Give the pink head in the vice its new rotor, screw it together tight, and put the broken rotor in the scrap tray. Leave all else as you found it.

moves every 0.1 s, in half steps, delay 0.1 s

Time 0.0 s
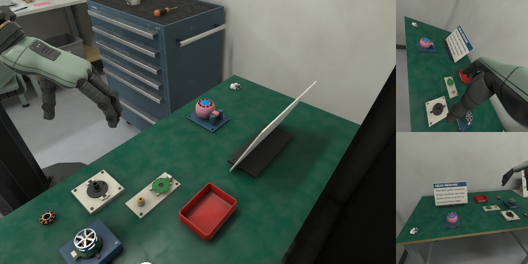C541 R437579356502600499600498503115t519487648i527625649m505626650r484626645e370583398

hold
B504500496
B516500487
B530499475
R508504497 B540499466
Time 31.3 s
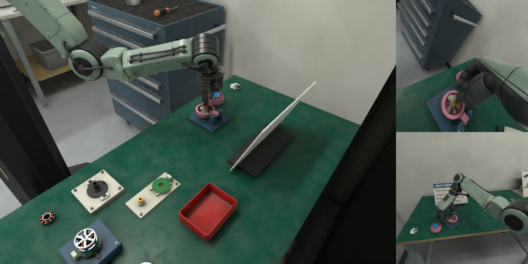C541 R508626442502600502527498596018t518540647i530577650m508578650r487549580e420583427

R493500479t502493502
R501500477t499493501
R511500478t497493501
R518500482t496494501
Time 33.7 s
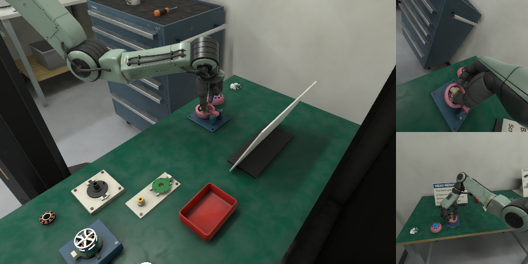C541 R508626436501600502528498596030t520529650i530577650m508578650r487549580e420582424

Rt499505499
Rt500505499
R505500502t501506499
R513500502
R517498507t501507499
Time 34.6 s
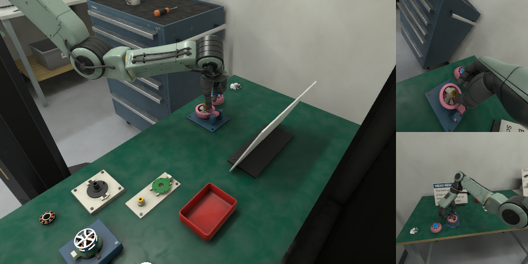C541 R512626437501600502527498596025t517534649i530577650m508578650r487549580e423580424

R490500516
R490498514t504502500
R497496515t504499501
R504490512t502497501
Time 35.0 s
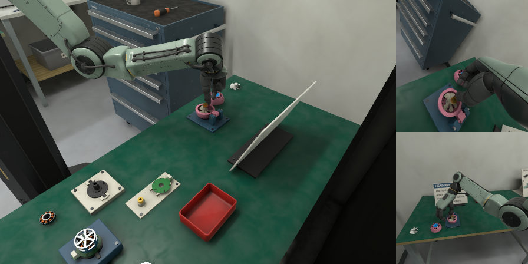C541 R511626441501600502527498596019t520540648i530577650m508578650r487549580e422581426

R505478504t499496500
R497474490t498496500
R489480470
R482488457
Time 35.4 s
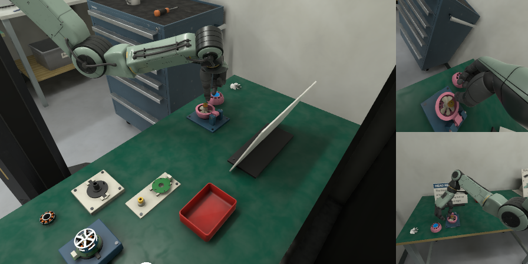C541 R511622442502600502527498596023t520536648i530577650m508578650r487549580e423580426

R481494456
R487500466
hold
R499500498
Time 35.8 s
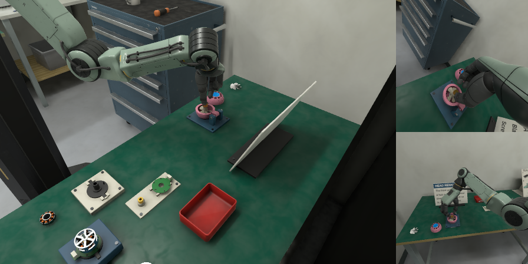C541 R507620433502600502528497596024t520535648i530577650m508578650r487549580e421581423

hold
hold
Rt500499501i500503501m500499500
Rt499489502i499514503m499492495
Rt500473503i497528503m498476472
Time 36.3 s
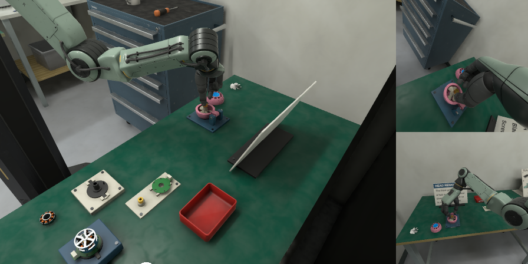C541 R507620433501600502527498596025t520534649i530578650m508578650r487549580e421581423

Rt500461499i493537499m499475452
Rt501466497i494530497m500488454
Rt501479496i493518496m501499472
Rt500491498m501501489
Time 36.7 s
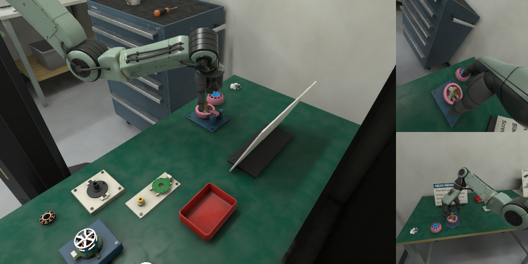C541 R507620433501600502527498596070t519496650i524618651m507551601r487549580e421581423

Rm501500496
hold
hold
R499502498500524500500t500503501i499491502
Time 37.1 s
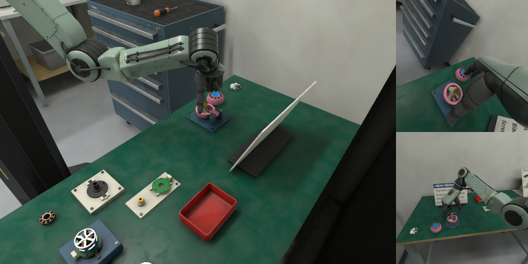C541 R507620433501600502527498596083t519487647i520625648m508552590r487549580e421581423

R501504497500548500500t500507501i499488501
R499506498500556500500t500510501i500487501
R497506499500556500500t500510500i500490500
R500508500499556498500t500510500i500490500
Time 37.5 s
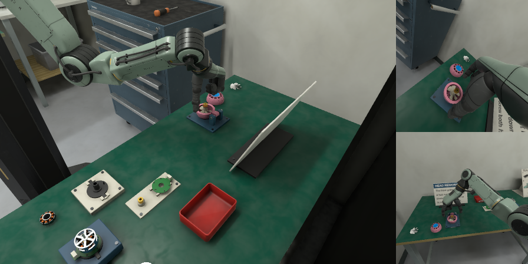C541 R507621432501600501554498584069t519494649i519612650m508552590r487549580e414586424

R500508500499556498500t500510500i500490496
R499508498500556500500t500510500i500490490
R497508499500556500500t500509496i501491485
R498508501499556498500t500510489i502491485
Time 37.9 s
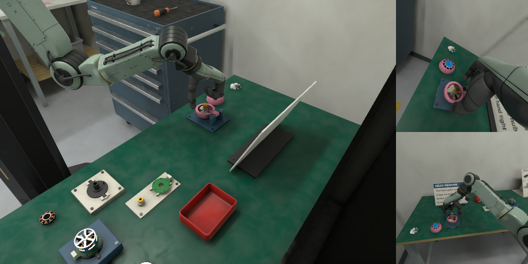C541 R506623431502600501588498548046t520509649i520596642m508552590r487549580e403592428

R500508500499556498500t501510484i502491491
R500506500499556498500t502509485i502491497
R500508500497556499500t502509491
R500508500498556501500t501509496i501495500
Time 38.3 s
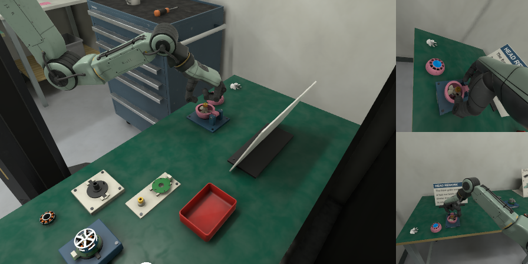C541 R505624431502600500600498506026t522522631i523584631m508552590r487549580e395595433

R500508500498556501500t500509499i500496500
R500508500498554501500
R498508501500556500500t500502500
R500506500499556498500t500501500
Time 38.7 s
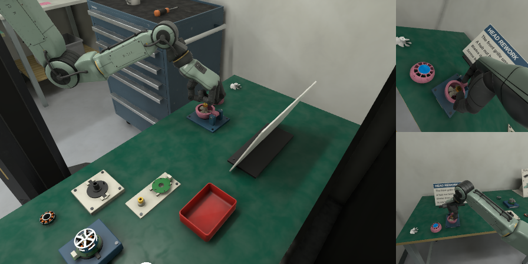C541 R504626432502600499593498464014t522532629i523579631m508552590r487549580e394595437

R500506500498554501500t500498499i500499499
R500510500498544501500t501503498i501495498m500500498r500500498
R500514500498534501500t500501500i500501500m499500500r500499500
R500516500499518503500i500502501
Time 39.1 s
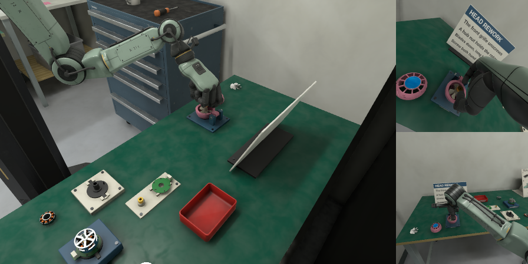C541 R503628432502600498573497432012t522533628i524576630m508552589r487549579e397594440

R500514500t500500501m500500501r500500501
R500508500500500500500
hold
hold
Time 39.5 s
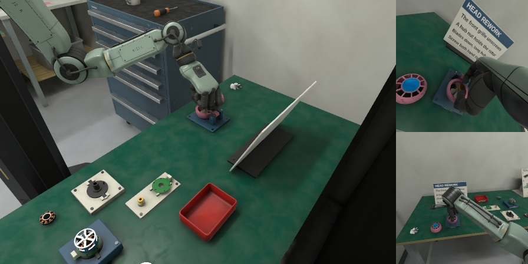C541 R503630433501600498569498428013t522534629i523579631m508552590r487548580e398594441

Rt500502500i500498500
Rt500505500i500495500
Ri500495500
Ri501495500
Rt500497500i501495500
Ri501495500
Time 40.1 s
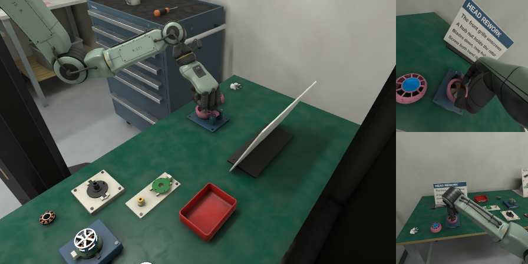C541 R503630433501600498570498428006t522538629i524574631m508552590r487548580e398594441

R500502500i500495500
Ri500495500
Rt500501499i500499499
Rt500504499i500498498m500500498r500500499
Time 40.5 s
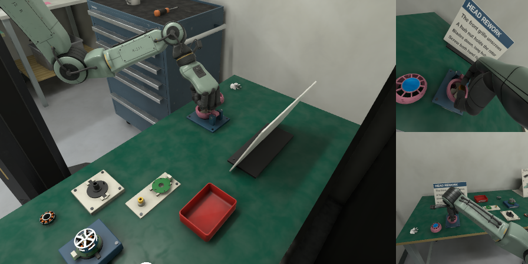C541 R503630433501600498570498428007t522535629i524568631m508552590r487548580e398594441

Rt501506498i501496497m500500496r500500496
Rt501506498i501494497
Rm500500496r500500496
Rt500506498i501493497m500500496r500500497
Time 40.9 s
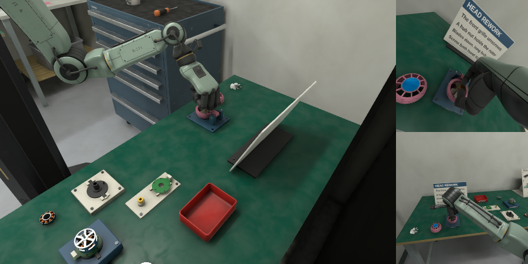C541 R503630433501600498570498428003t523538628i525568630m508552586r487548576e398594441

Rm500500496r500500497
Rm500500496r500501497
Rm500500496r500501497
R500498500500496500500m500500496r500501497
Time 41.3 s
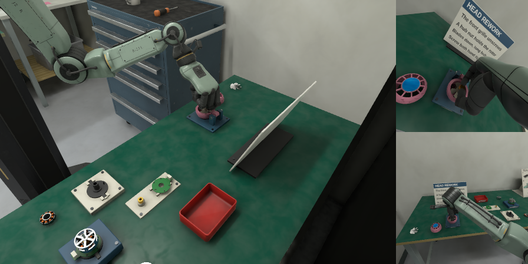C541 R503630433501600498570498428002t522539628i525568630m508552581r487549572e398594441

R500498500500480500500
R500500500500462500500m500501498r500501498
R500500500500448500500
R500500500500440500500m500501499r500501498
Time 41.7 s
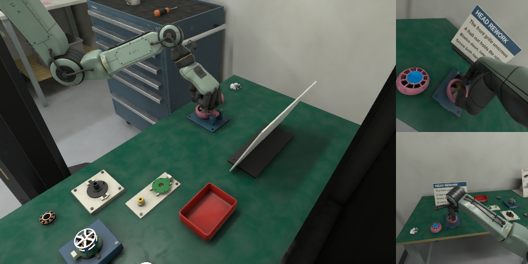C541 R504630432501600498583498444002t522539628i525568630m508553577r487550569e396595439

R500500500500436500500
R501500502502436499500
R501500502502436499500
R501500502502436499500
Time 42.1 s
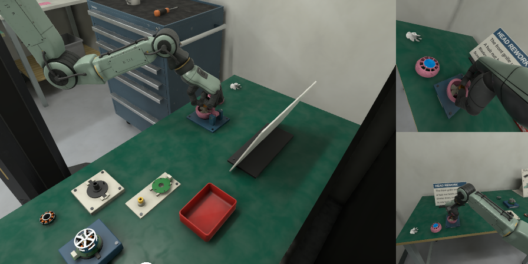C541 R505630432502600499599498489003t522539628i525568630m508554576r487551567e393596436

R501500502502436499500
R501500502500436500500
R501500502500434500500
R501500502502432499500
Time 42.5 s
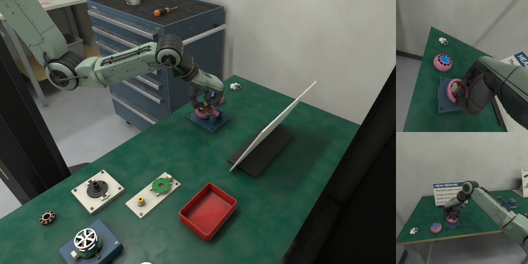C541 R506630432502600499592498538003t522539628i525568630m508554576r487551567e397594431

R501500502503428501500
R501500502501424502500
R501500502500422500500
R501500502501420502500
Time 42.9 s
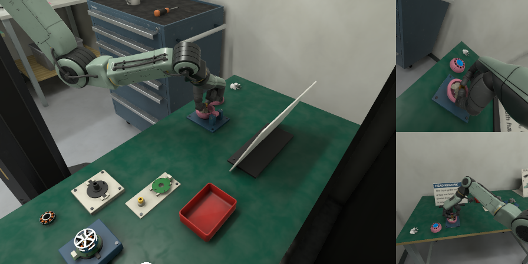C541 R508630433502600501557498582003t522539628i525567630m508554576r487551567e409589426

R499498503501418502500
R499498503501416502500
R498496501501438502500
R500496500499474503500
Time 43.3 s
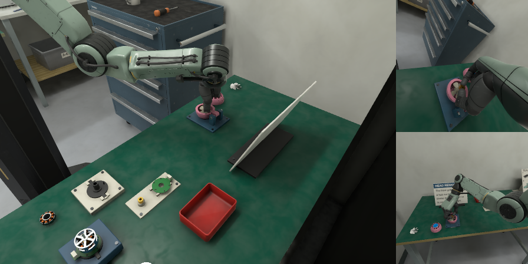C541 R509630434501600503499497600003t522539628i525567630m508554576r487551567e427577422

R500498500
R499498498500500500500
hold
hold
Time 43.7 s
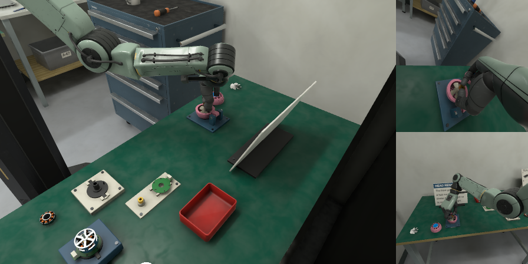C541 R509630434501600503493497600003t522539628i525567630m508554576r487551567e430574422

R500500500500502500500
R500498500500506500500
R500494500500516500500
R499492498500524500500
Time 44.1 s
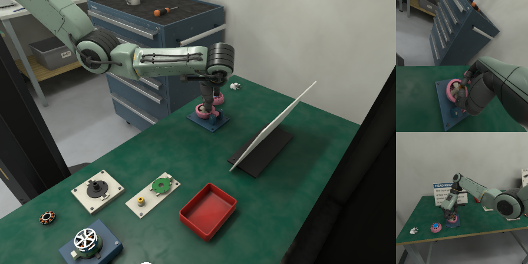C541 R509629434501600503497497600003t522539628i525567630m508554576r487551567e430575422

R501490497500530500500
R502490499500534500500t502505498r500501500
R504484495500530500500
R509474491500520500500
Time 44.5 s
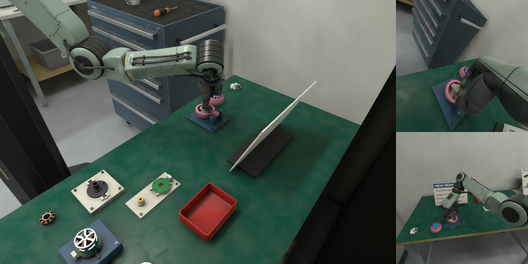C541 R509627433501600502520498598003t522539628i525567630m508554576r487552567e424579423

R525474478500518500500
R541484463500524500500
R551492451500528500500
R557498445500532500500
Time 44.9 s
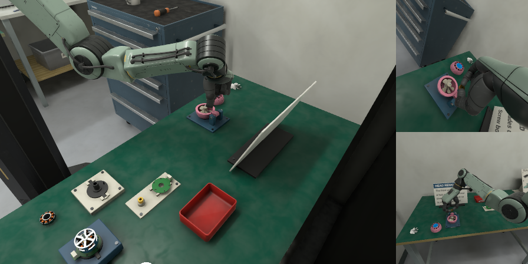C541 R515622427501600502537498593003t522539628i525567630m508554576r487552567e425578420

R560510446499534498500
R555526449499534498500
R542542460499534498500
R529554474499532498500
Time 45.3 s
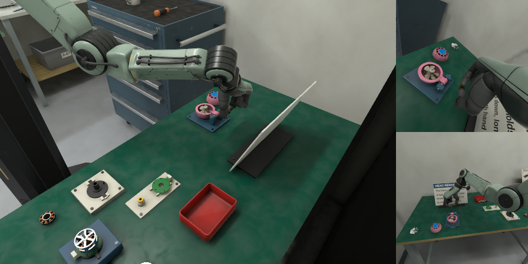C541 R527626415501600502560498580003t522539628i525567630m508554576r487552567e431572415

R515556485498524496500
R506550495498514496500
R500540500499506498500
R498530501
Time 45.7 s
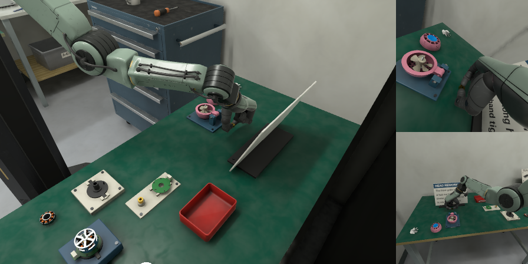C541 R530638412502600502571498570003t522539628i525567630m508554576r487552567e430572415

R498518501
R500506500
hold
hold
hold
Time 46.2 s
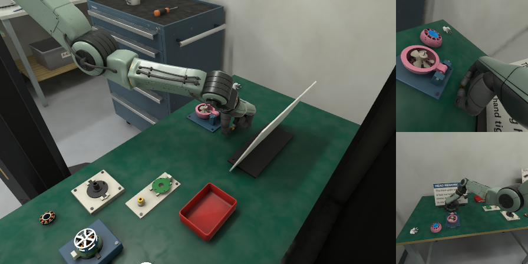C541 R530641412502600501571497570003t522539628i525567630m508554576r487552567e430572415

R500502500
R500506500500502500500
R500508500
R500510500
R500508500
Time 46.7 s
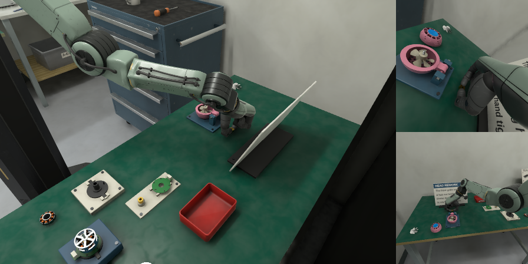C541 R530642412502600501572498569003t522539628i525567630m508554576r487552567e430572415

R499508498
R499508498
R500498500
hold
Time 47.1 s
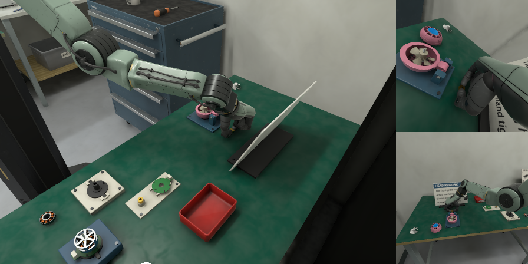C541 R530643412503600501572497569003t523538628i525567630m508554576r487552567e431572415

R500500500
hold
hold
hold
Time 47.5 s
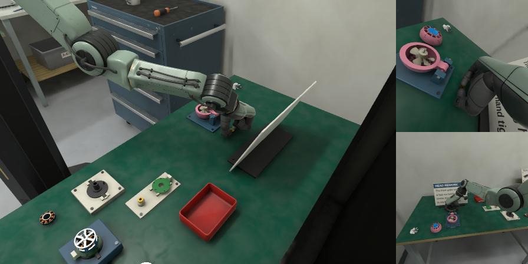C541 R530643412502600501572497569003t523538628i525567630m508554576r487552567e430572415

Rt501503499i501497499
R500500500500498500500t500501500i500499500
Rt500499500i500501500
hold
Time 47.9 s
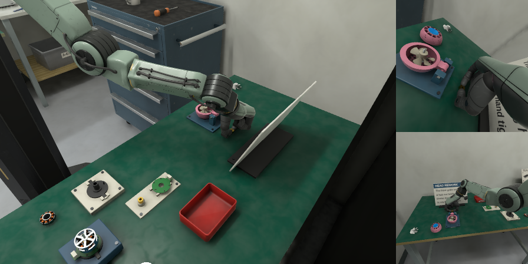C541 R530643412502600501572497570003t523538628i525567630m508554576r487552567e430572415

Rt500499499i500501499
R500500500500498500500t500499500i500501500
R500498500t500495500i499505500
R500494500t500493500i498511500m500499506r500498505
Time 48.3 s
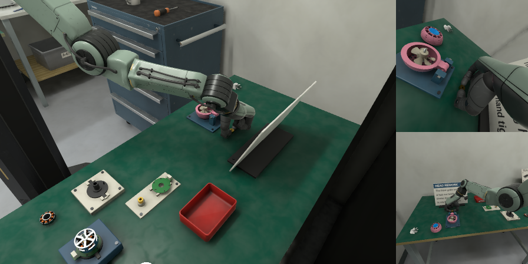C541 R530643412502600501571497570006t522536628i525569630m508554576r487552567e431572415

R500480500t500496500i499508500m500498509r500496508
R500462500t500501500m500498509r500497508
R495444503500504500500t500503500m500500507r500499507
R489436508500510500500t500503500
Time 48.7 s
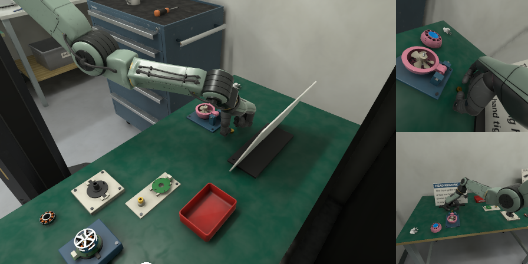C541 R530638412502600501571497571014t522531628i523578630m508551585r487548575e430572415

R475442522500512500500
R463452533499512503500m500501501r500500501
R456464541499514503500
R447480550501514502500m500500501
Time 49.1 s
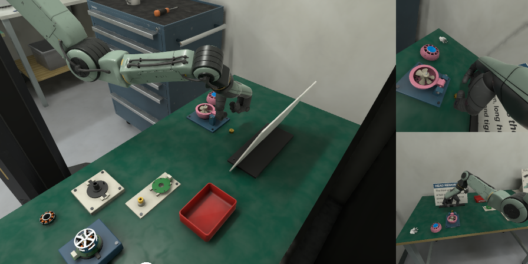C541 R525625416503600501577497564012t522534628i523578630m508552589r487548579e422580419

R439494552501512502500
R443500550501512502500
R451506541501510502500
R465512532501508502500
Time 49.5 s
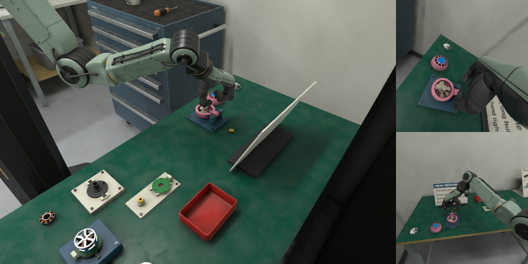C541 R512622427503600500583497556012t522534628i523578630m508552590r487548579e409589426

R479516520
R491518509500502500500
R498516501
R500508500
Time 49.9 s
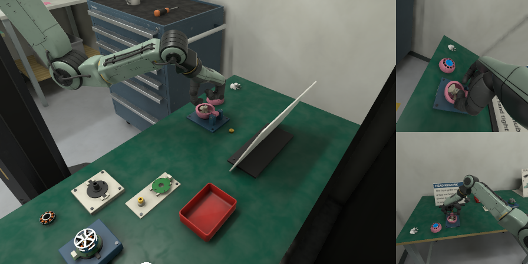C541 R506626432503600500585498552012t522534628i523578630m508552590r487548579e402592429

hold
hold
R500502500t500503500i500497500
R500506500t500501500i500499500
R500510500
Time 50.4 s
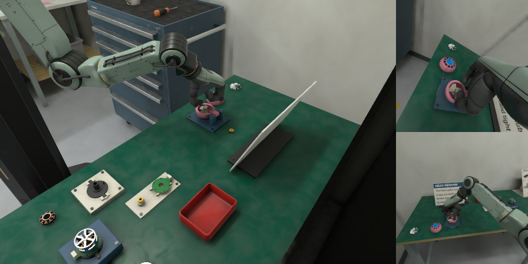C541 R506627432503600500585498552011t522535628i523578630m508552590r487548579e402592429

R499512498t500499500i500499500
R499512498t500502499i500497499m500500499r500500499
R500510500t500502500i500499500m499500500r500500501
R500510500i500499500m500500499r499500500
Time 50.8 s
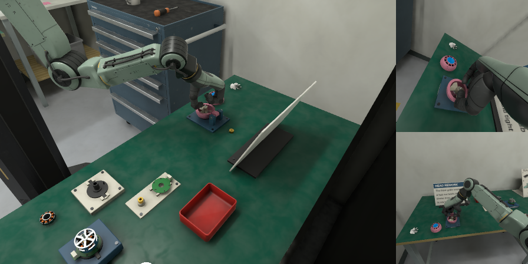C541 R506629431503600500585498552009t522536628i524576630m508552589r487548579e401593429

R500510500t500499501i500500501m500500501r500500501
R502510499t500499500i500499500
R500512500t500500501i500501500
R500512500t500501500
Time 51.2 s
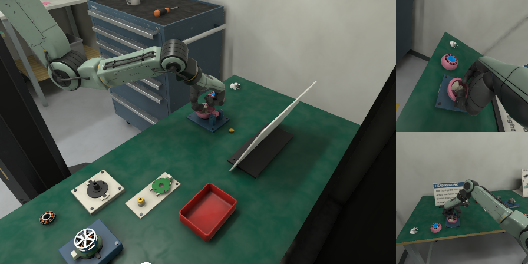C541 R507632431503600500585498552008t522536628i524575631m508552590r487548580e401593429

R500510500
R500508500
Ri500499500
R500500500i500500501
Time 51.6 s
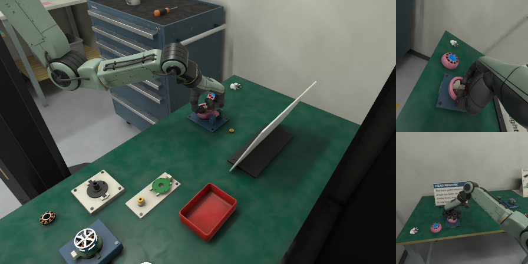C541 R507633431503600501585497552008t522537629i524576630m508552590r487548580e400593429

hold
R500500500
hold
Ri499500501
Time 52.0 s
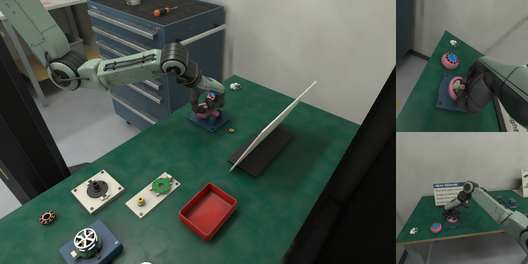C541 R507633431503600501585497552007t522537629i524575630m508552590r487548580e400593429

hold
Rt500501500i500498500
Rt500504500i501495500
Ri501494500
Rt500503500i501495500
Rt500500499i500498498m500500499r500500499
